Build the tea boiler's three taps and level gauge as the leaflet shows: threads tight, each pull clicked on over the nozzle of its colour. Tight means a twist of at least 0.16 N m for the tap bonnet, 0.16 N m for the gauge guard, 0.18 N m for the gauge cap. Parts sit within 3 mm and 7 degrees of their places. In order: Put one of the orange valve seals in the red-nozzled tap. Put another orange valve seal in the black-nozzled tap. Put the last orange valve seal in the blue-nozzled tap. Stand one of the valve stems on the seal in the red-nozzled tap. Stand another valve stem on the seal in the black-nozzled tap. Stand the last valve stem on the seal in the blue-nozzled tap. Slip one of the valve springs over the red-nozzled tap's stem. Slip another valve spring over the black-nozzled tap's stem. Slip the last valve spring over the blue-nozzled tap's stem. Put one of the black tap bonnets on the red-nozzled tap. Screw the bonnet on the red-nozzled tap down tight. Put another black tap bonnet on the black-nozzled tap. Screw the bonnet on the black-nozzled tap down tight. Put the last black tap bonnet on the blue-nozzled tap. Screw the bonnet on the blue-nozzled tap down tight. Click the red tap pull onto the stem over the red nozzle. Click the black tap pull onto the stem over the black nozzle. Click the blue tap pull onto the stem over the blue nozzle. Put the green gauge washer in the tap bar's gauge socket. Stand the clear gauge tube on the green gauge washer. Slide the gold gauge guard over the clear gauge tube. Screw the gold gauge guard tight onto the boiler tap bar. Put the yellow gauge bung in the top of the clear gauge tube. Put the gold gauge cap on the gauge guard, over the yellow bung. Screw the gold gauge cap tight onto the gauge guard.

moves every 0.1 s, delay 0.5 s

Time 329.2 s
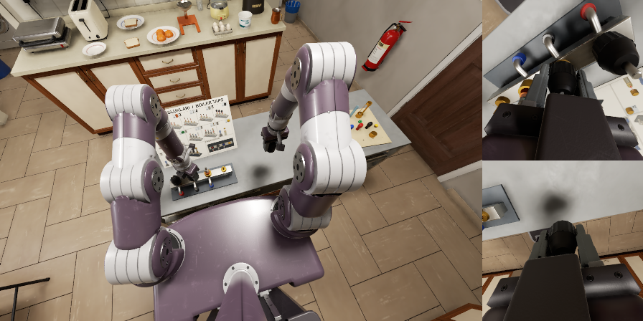C562 R532669355500600500596500527041e534551320 L441700333500600501410500544042e441573322

L500500498500505500500
L500500498500521500500
L500500498500536500500
L500500498500542501500
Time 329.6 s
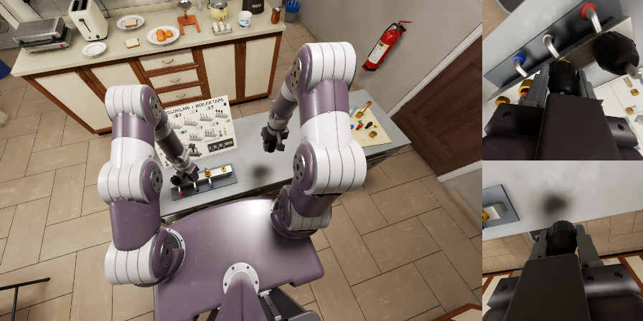C562 R532669355500600500596500527041e534551320 L440700333500600501410500544042e441573322

L500501498501543501500
L500501498501543501500
L500500498500542501500
L500500498500542501500
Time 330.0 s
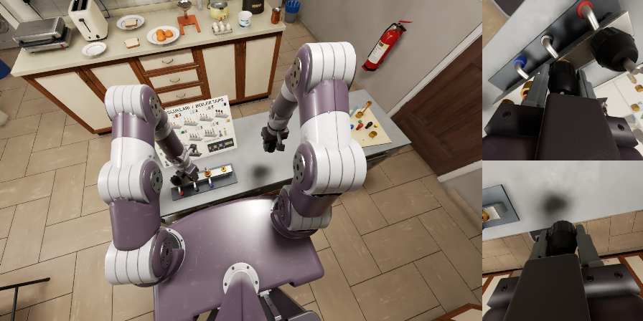C562 R532669355500600500596500527041e534551320 L440700333500600501417500556042e441573322

L500500498500543501500
L500501498500543501500
L500500498501542501500
L500501498501542500500
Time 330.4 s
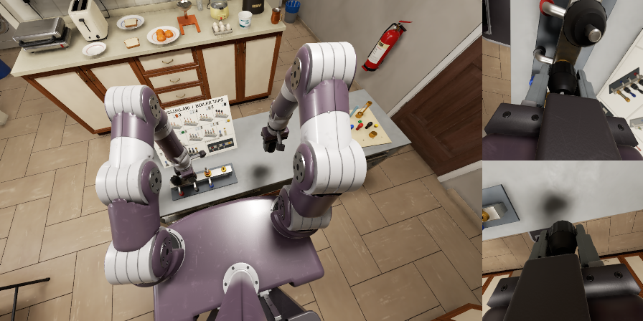C562 R532669355500600500596500527041e534551320 L440700333500600502468499595042e441573321

L500501498500542500500
L500500498500542501500
L500500497500542501500
L500501497500542501500
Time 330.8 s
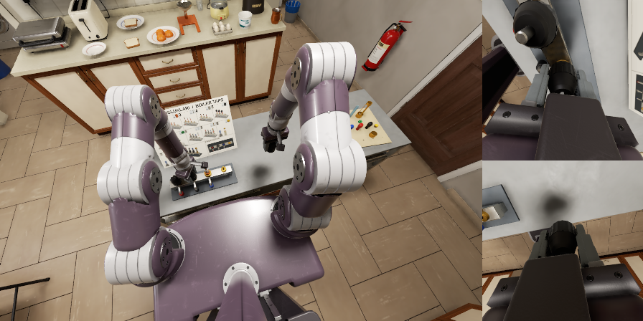C562 R532669355500600500596500527041e534551320 L440700333500600501532499595042e441573321

L500501497500542500500
L500501497500542500500
L500501497501542500500
L500501497501542500500
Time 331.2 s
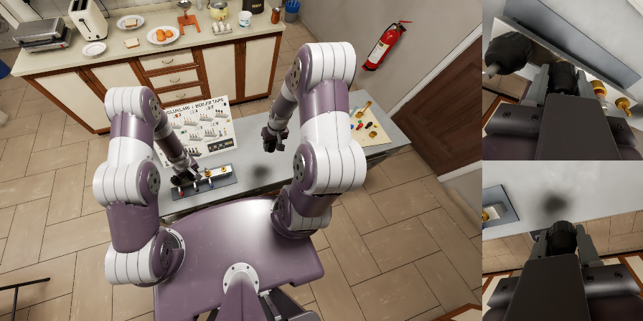C562 R532669355500600500596500527041e534551320 L440700333500600501583499556042e441573321

L500501497500543500500
L500501497499543500500
L500500497499542500500
L500500498499542500500
